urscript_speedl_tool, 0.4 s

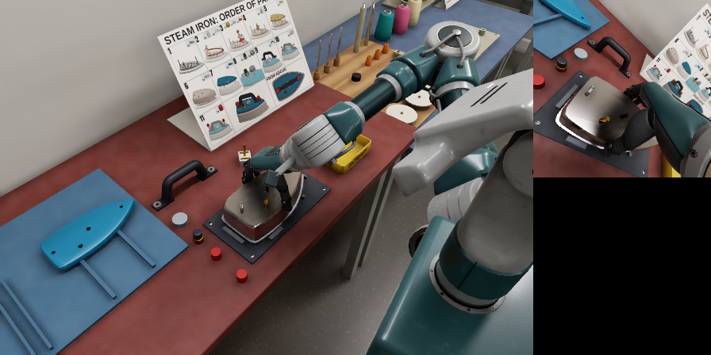R 1 647 571, 1 100 0, -75 1 66, 96, tips 15 -13 123, 21 106 124, 4 102 125, -13 100 122, -28 99 105. Base. Camera 707, 0 72 69, 100 0 0

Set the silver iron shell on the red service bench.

speedl(in_tool([0.002, 0.000, -0.012, 0.00, 0.00, 0.00]), a=5)
rq_move(25)
set_thumb([0.000, 0.000, 0.000])
set_index([0.000, 0.000, 0.000])
set_middle([0.000, 0.000, 0.000])
set_ring([0.000, 0.000, 0.000])
set_little([0.000, 0.000, 0.000])
set_base([0.000, 0.000, 0.000])
